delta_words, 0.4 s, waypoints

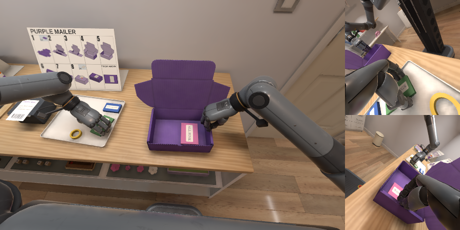R 149 489 300, -1 100 1, -100 -1 5, 0, tips 15 49 121, 24 53 125, 6 52 124, -13 52 121. L -332 564 338, 4 100 6, -91 1 42, 57, tips 17 -9 123, 27 -82 124, 6 -83 125, -15 -79 121. Base. Camera 1404, 0 80 59, 100 0 0

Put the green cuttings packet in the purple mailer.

R right 2 up 5 away 1 tipnear 1t504519491i499484493m500492497r500500500 L left 1 up 9 away 2 tipaway 0 close 19t501482498i499510499m500505499r500502500 B500500500
